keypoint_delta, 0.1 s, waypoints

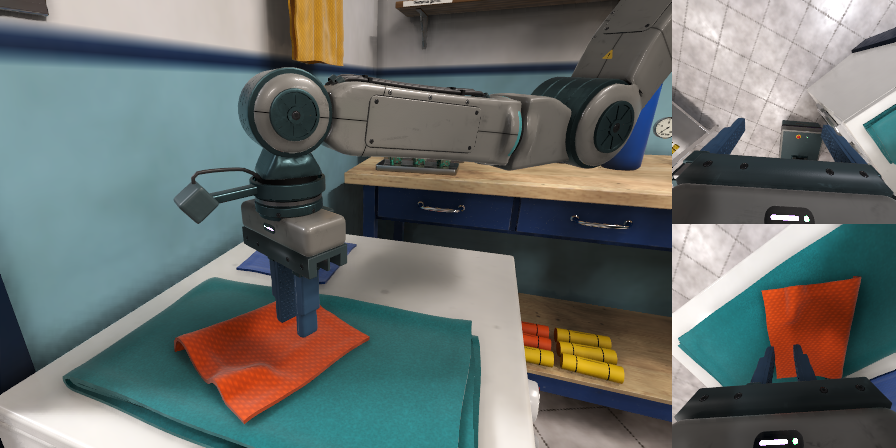R -46 229 342, 0 100 0, -68 0 74, 26. L 133 58 -151, 0 100 0, -40 0 92, 110. Camera 1167, -1 34 94, 100 2 0

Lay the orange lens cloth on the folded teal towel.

R502535499499500499500500500 L500500500500500500500500500
